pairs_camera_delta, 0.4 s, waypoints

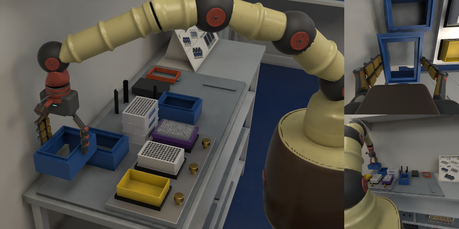R -306 89 1253, -2 84 54, 94 20 -27, 112. Base. Camera 1752, 3 -85 -53

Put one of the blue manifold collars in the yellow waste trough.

position x=+32 y=-10 z=-19 rotation rx=+0.2 ry=-10.3 rz=-6.1 grip=-7 | base forward=+0 left=+0 turn_left=+0.0
